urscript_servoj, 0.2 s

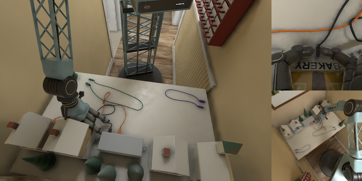R joints 55 65 18 85 -22 23 -98, 658 -518 23, 20 -3 -98, 35 94 4, 12, tips 0 -18 158, 30 120 161, 0 17 160, -30 103 173. Torso joints 657. Base. Camera 923 -321 676, -52 15 -84, 24 97 2
servoj([0.9605, 1.1322, 0.3125, 1.4861, -0.3914, 0.4089, -1.7094])
rq_move(235)
set_thumb([0.000, -0.018, 0.158])
set_index([0.030, 0.120, 0.161])
set_middle([0.000, 0.017, 0.160])
set_ring([-0.030, 0.103, 0.173])
set_torso([0.657])
set_base([0.000, 0.000, 0.0000])

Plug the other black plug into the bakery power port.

servoj([0.9489, 1.1207, 0.3003, 1.5200, -0.4053, 0.3814, -1.7102])
set_thumb([0.000, -0.019, 0.158])
set_index([0.030, 0.124, 0.158])
set_middle([0.000, 0.016, 0.160])
set_ring([-0.030, 0.133, 0.149])
set_base([0.000, 0.000, -0.0003])
